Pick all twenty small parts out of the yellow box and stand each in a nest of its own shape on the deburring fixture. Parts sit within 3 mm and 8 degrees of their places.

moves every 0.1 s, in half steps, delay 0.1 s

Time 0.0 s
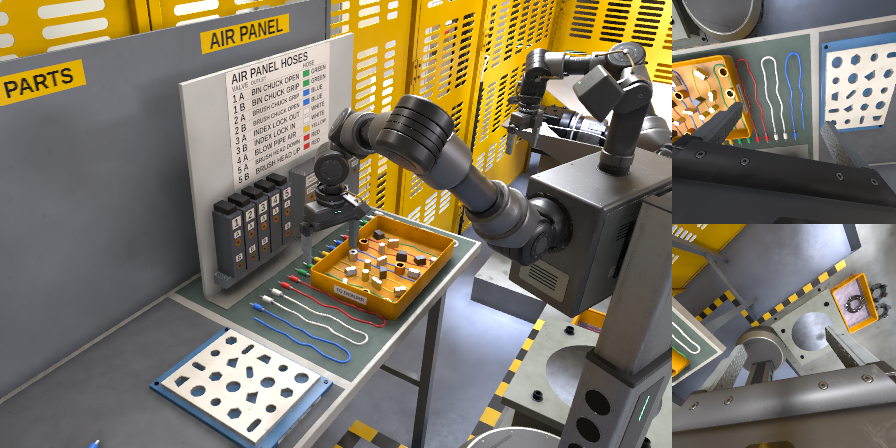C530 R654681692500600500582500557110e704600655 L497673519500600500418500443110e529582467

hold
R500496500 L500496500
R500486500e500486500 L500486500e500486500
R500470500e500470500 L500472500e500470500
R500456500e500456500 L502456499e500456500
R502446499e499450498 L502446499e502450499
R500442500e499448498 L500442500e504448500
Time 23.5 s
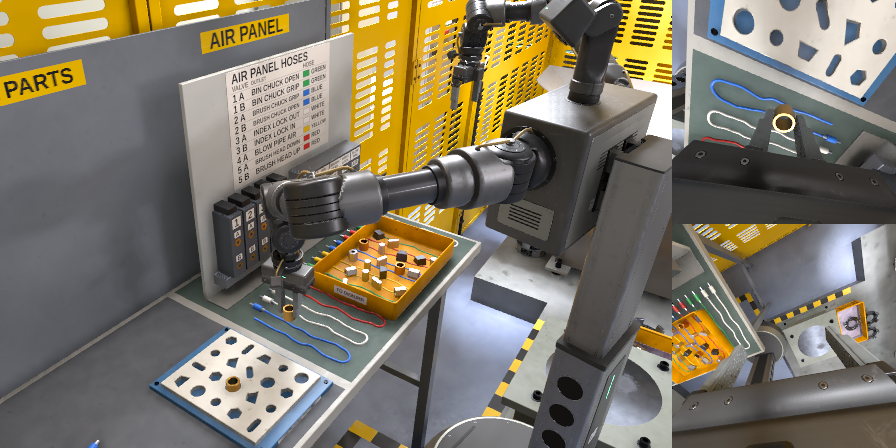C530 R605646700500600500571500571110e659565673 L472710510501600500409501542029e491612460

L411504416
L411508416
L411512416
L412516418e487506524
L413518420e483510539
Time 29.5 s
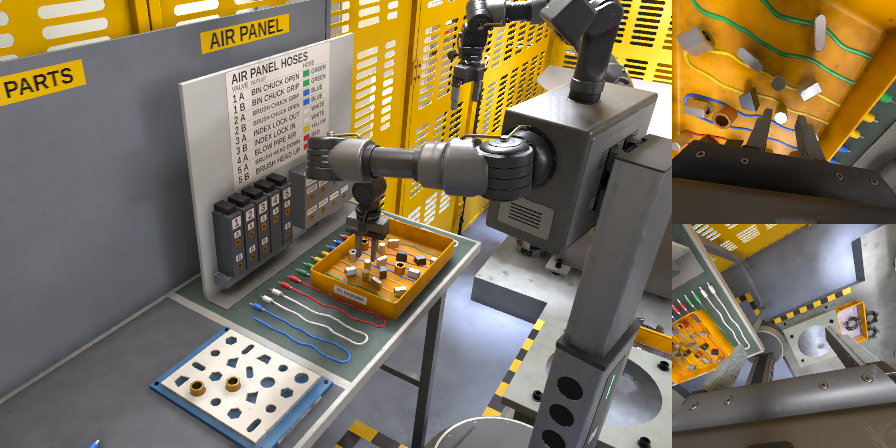C530 R605646700500600500571500571110e659565673 L523723590500600499410501543033e496627544

hold
L500500500
hold
L500502500
L502514499
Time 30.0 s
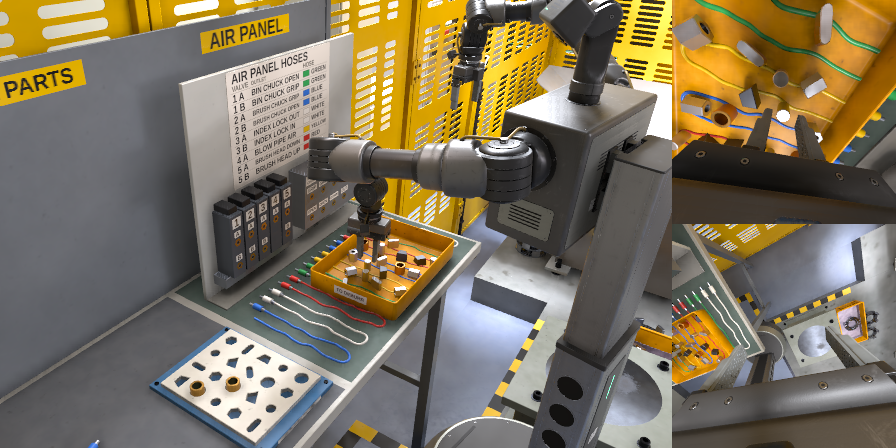C530 R605646700500600500571500571110e659565673 L524724591500600500410501543033e496627545

L501526497501502502500
L501530497
L500526500
L500516500
hold
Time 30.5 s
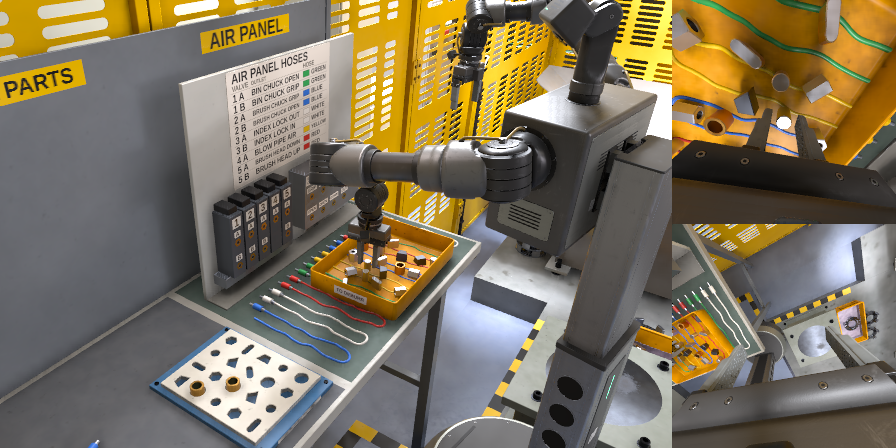C530 R605646700500600500571500571110e659565673 L524729591500600500410500544033e497631545

hold
L500498500500500500467
hold
hold
L500500500
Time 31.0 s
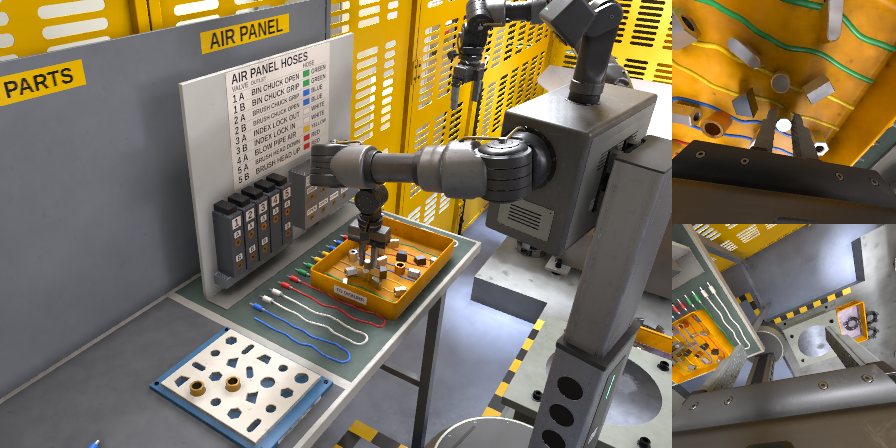C530 R605646700500600500571500571110e659565673 L524730591500600500410500544019e497631545

L500498500
L500486500
L498470496
L490446483
L478428464
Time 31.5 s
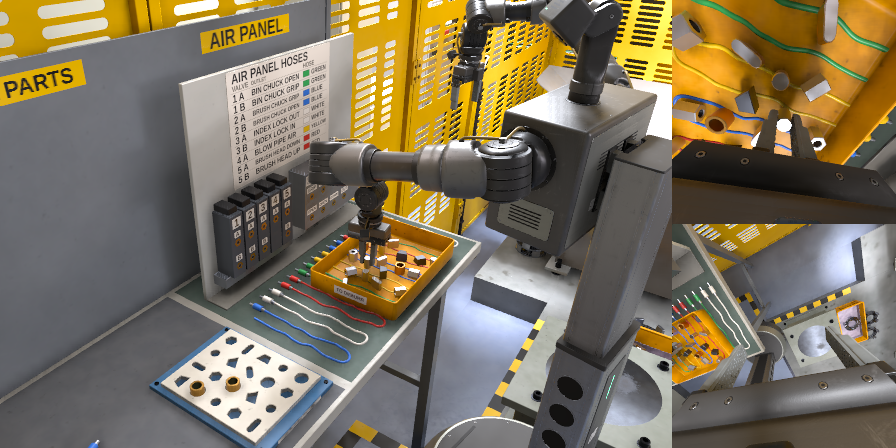C530 R605646700500600500571500571110e659565673 L523724590499600500410500544018e496628544

L460428439
L448444419
L436468404499498498500e458466394
L434486399e465476390
L433496397
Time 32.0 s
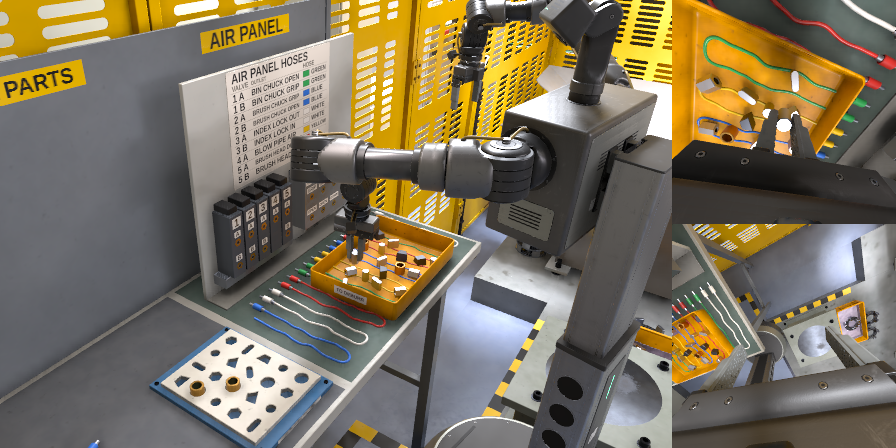C530 R605646700500600500571500571110e659565673 L512713574500600500410500543018e488620528

L435498396
L434498399
L433500397
L434500399e502488388
L433500397
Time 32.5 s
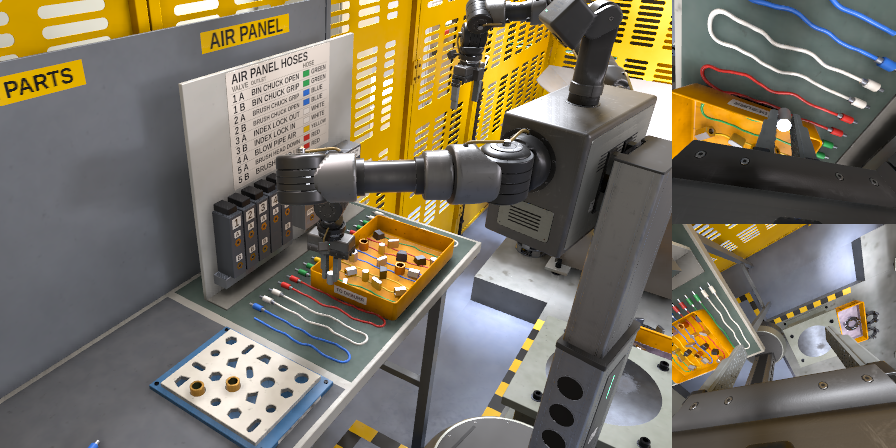C530 R605646700500600500571500571110e659566672 L494713546500600500410500543018e483617493

L433500397
L435500396
L434498399
L434498399
L434500399
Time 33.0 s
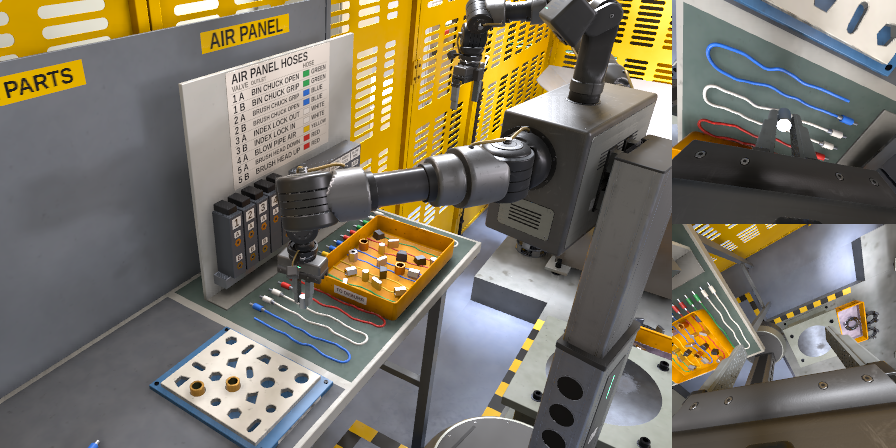C530 R605646700500600500571500571110e659565673 L480713524500600500410500543018e486616473

L433500397
L434500399e528492438
L433500397e526492448
L434498399501498502500e520494455
L434498399
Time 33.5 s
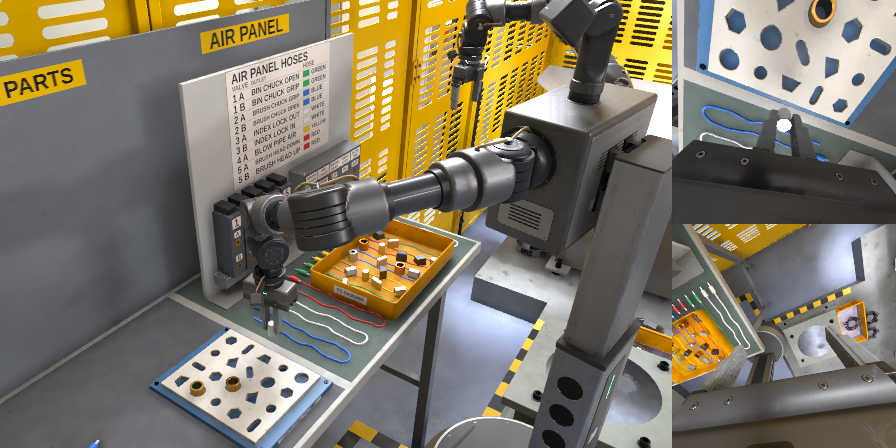C530 R605646700500600500571500571110e660565673 L463713499500600500410500543018e493615456

L434498399
L434500399498500501500
L434506399
L435514400
L440530411
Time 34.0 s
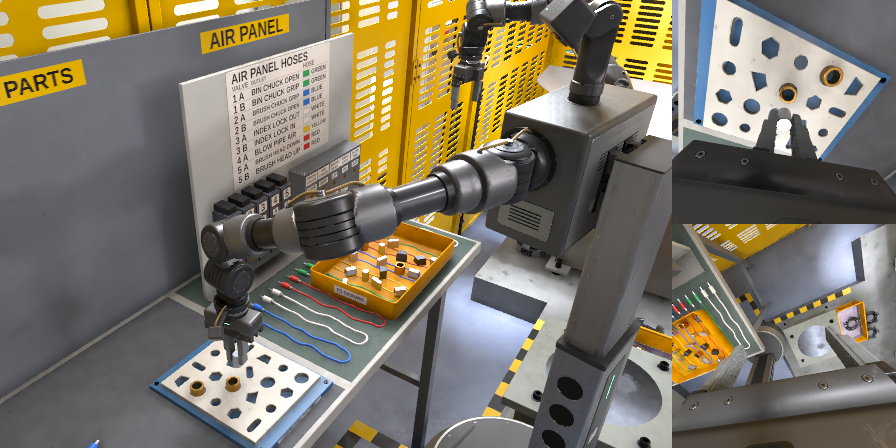C530 R605646700500600500571500571110e659566672 L447714475501600501409500542018e496615451

L453542429
L470544457
L487536482
L496520497
hold
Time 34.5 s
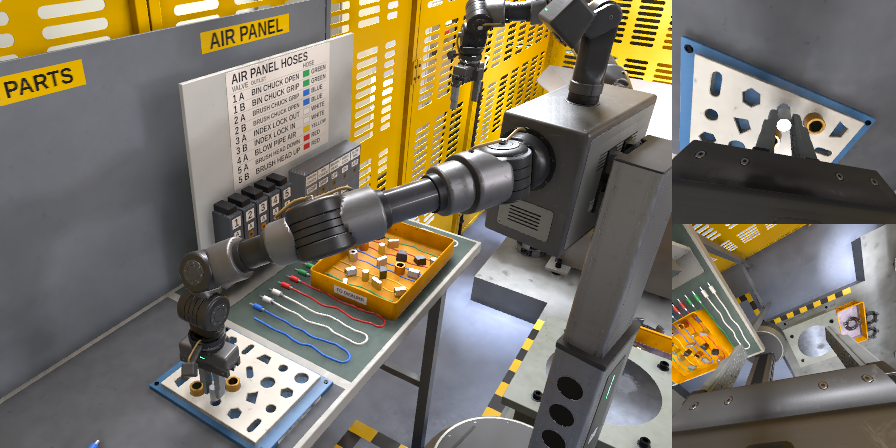C530 R604646700500600500571500571110e659566672 L438723463500600500409500543018e492621458

hold
hold
hold
L500506500
L502512499
L502518499
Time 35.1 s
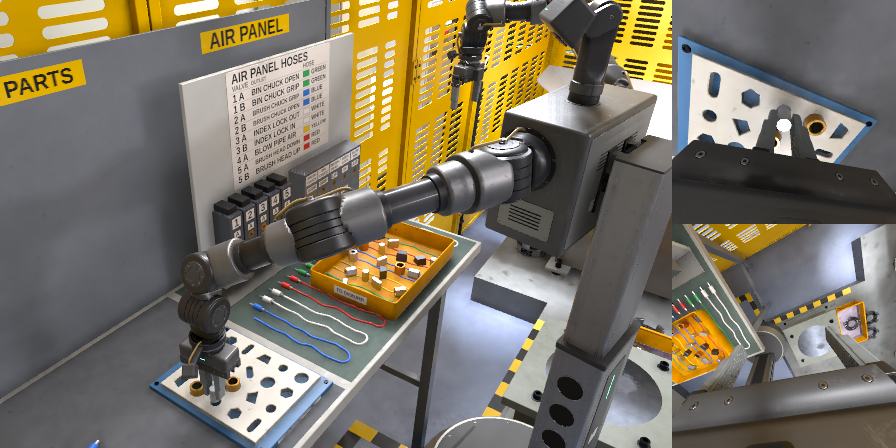C530 R605646700500600500571500571110e659566672 L438723462500600500409500542018e492621458

L502518499
L500516500
L500512500500500500510
L500506500500500500508
hold
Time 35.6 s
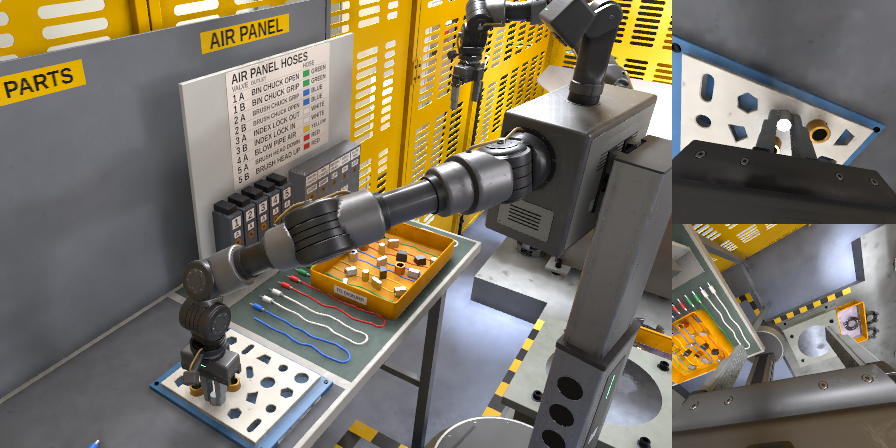C530 R605646700500600500571500571110e659566672 L438727462500600500409500542018e492624460

hold
L501498502
L500488500
L501472502
L511446515
L523430534500498500500
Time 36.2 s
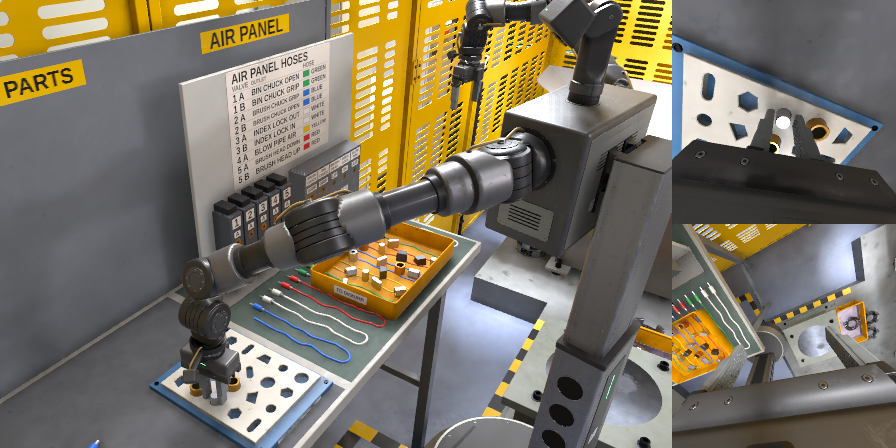C530 R604646700500600500571500571110e659566672 L438725463500600500409500542026e492623459

L539432559500494500500e519454460
L554450581502492499500e516468468
L563472594502492499500
L564488600500492500500
L565498604499492498500
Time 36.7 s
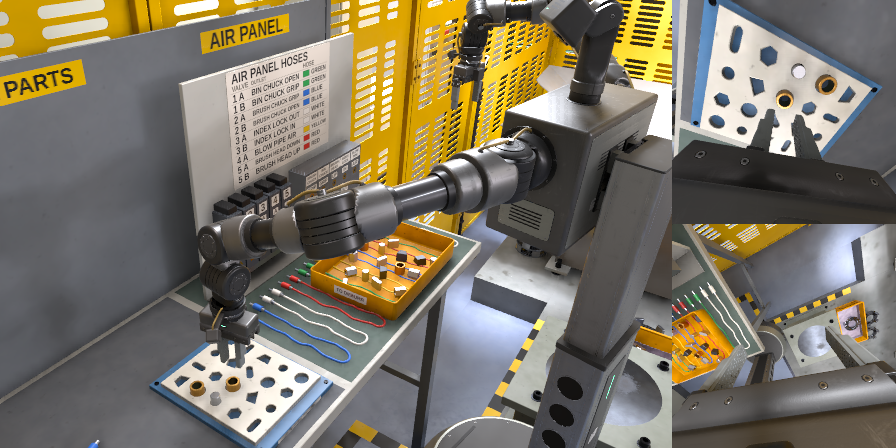C530 R605646700500600500571500571110e659565673 L448712477499600501408499538026e496614450

L566500601499490498500
L566500601501490497500
L566500601502492499500
L567500603502492499500e476498547
L566500601502492499500e472496558
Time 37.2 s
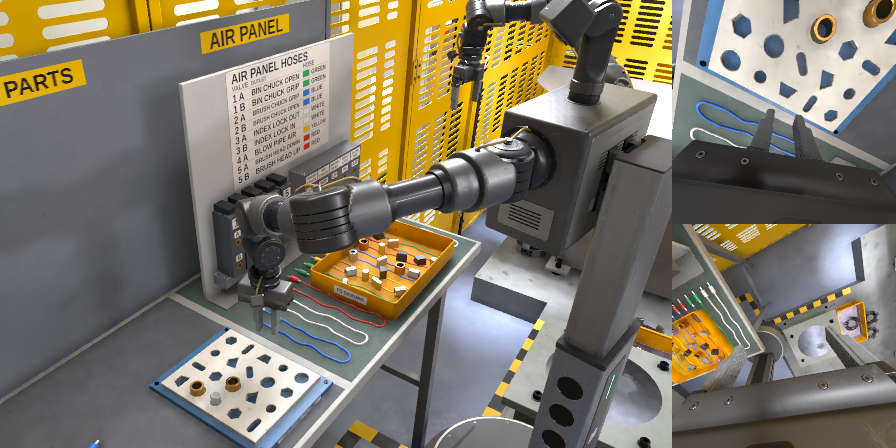C530 R605646700500600500571500571110e659565673 L466712504499600500405499531026e492615458

L564500602500492500500
L565500600499492498500
L567500603501492497500
L566500601502492499500
L566500601500492500500
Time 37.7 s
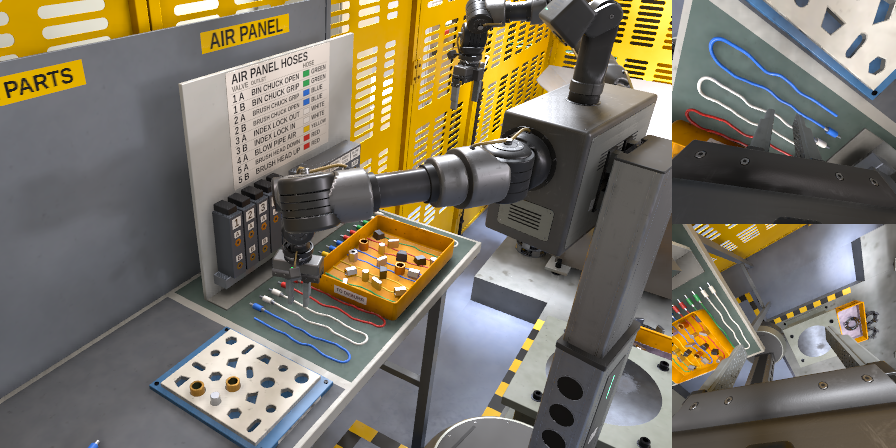C530 R605646700500600500571500571110e659565673 L480712526500600500403500525026e486615472

L566498601500490500500e482504606
L566500601500490500500e487504608
L565500604502492499500e494504612
L567504603500492500500
L562510597500492500500
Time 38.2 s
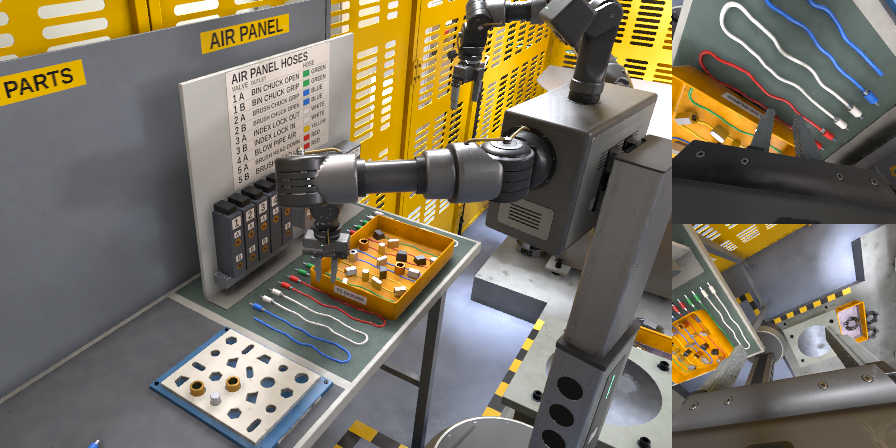C530 R605646700500600500571500571110e659565673 L496712551499600500402499517026e483617498

L550536578500492500500
L535558554
L520558528502496499500
L508542512502498499500
L500522500
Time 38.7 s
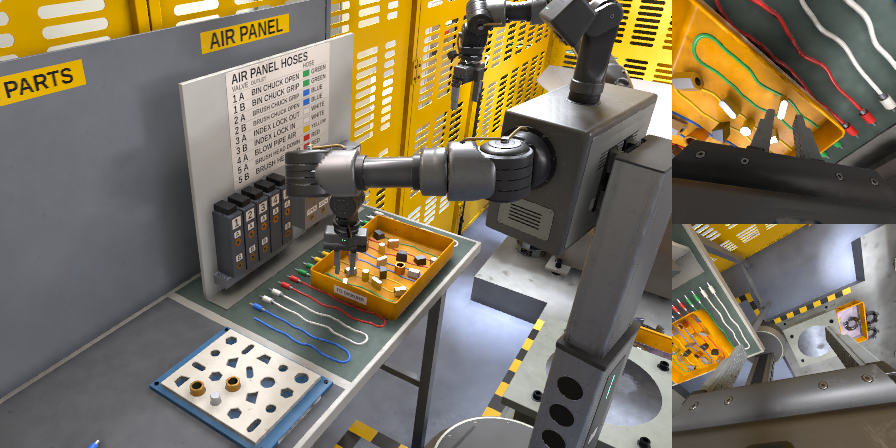C530 R605646700500600500571500571110e659565673 L507721568499600500401499512026e486625518

hold
hold
hold
hold
L502514499500502500500
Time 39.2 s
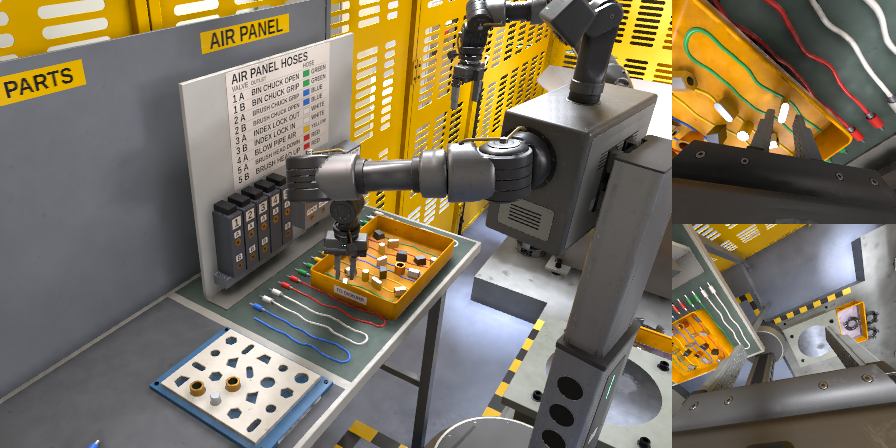C530 R605646700500600500571500571110e659565673 L507723568500600500401500511026e486627518

L502528499
L502534499
L500526500500502500500
L502516499
hold
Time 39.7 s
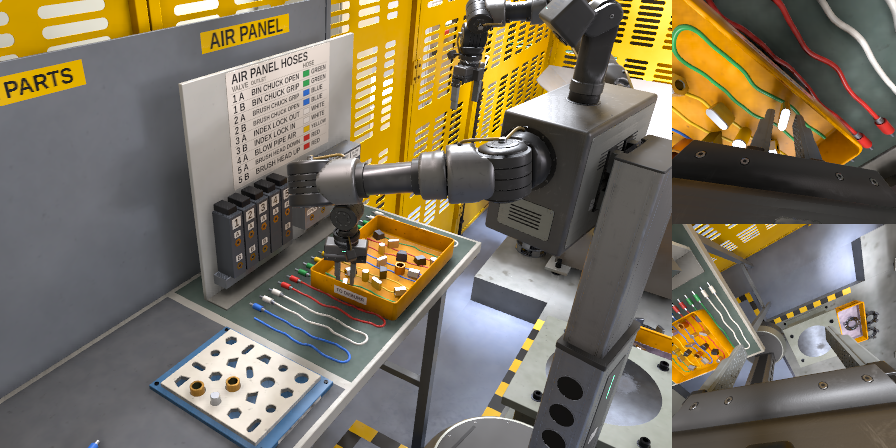C530 R605646700500600500571500571110e659565673 L508729568500600500401500513026e487630519

hold
L500500500500500500473
hold
hold
hold
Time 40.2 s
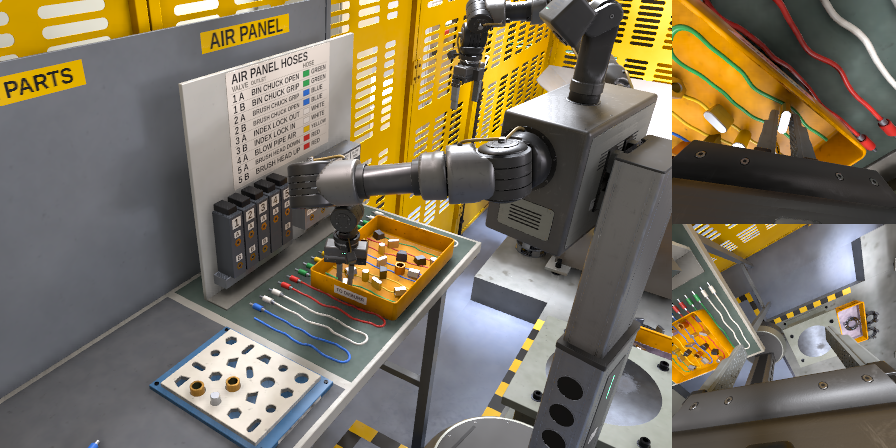C530 R605646700500600500571500571110e659565673 L508730568500600500401500513012e487631519

L500498500
L500486500e497482504
L499470498500498500500e496474500
L496440495500496500500
L490418485500496500500
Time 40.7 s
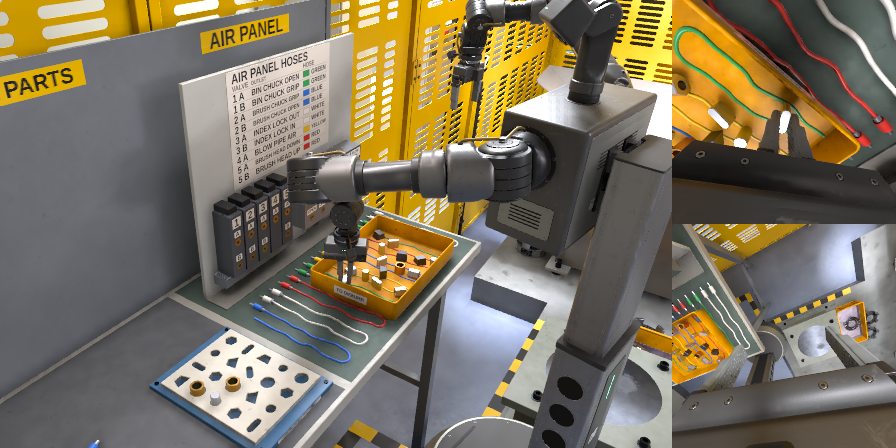C530 R605646700500600500571500571110e659565673 L507724567500600500401500512012e486626518

L476412465500494500500
L464426438499492498500
L450456418499490498500
L439482405500490500500
L436498400500490500500e501486391
